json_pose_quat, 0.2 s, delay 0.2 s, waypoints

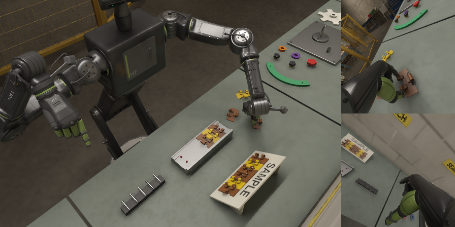R 297 -404 401, 0 0 -100, 100 0 0, 72, tips 15 -12 123, 15 106 124, 6 44 75, -10 40 66, -21 39 60. L 493 308 23, 0 0 -100, 62 -78 0, 21, tips 15 -21 124, 16 -72 125, 6 -43 69, -10 -40 62, -21 -40 56. Base. Camera 872 -555 1066, -49 45 -75, 70 72 -3
{"right": {"position": [0.297, -0.404, 0.401], "rotation": [0.001, -0.707, -0.707, 0.000], "gripper": 0.072, "thumb": [0.015, -0.012, 0.123], "index": [0.015, 0.106, 0.124], "middle": [0.006, 0.044, 0.075], "ring": [-0.010, 0.040, 0.066], "little": [-0.021, 0.039, 0.060]}, "left": {"position": [0.493, 0.308, 0.023], "rotation": [0.001, 0.944, 0.331, 0.000], "gripper": 0.021, "thumb": [0.015, -0.021, 0.124], "index": [0.016, -0.072, 0.125], "middle": [0.006, -0.043, 0.069], "ring": [-0.010, -0.040, 0.062], "little": [-0.021, -0.040, 0.056]}, "base": [0.000, 0.000, 0.000]}

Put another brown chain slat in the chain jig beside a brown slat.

{"right": {"position": [0.296, -0.404, 0.401], "gripper": 0.071, "index": [0.016, 0.106, 0.124], "ring": [-0.010, 0.041, 0.066]}, "left": {"position": [0.491, 0.299, 0.073], "rotation": [0.002, 0.945, 0.326, 0.000], "gripper": 0.007, "thumb": [0.016, -0.036, 0.121], "index": [0.017, -0.058, 0.122], "middle": [0.007, -0.043, 0.065], "ring": [-0.010, -0.041, 0.058], "little": [-0.021, -0.041, 0.053]}}
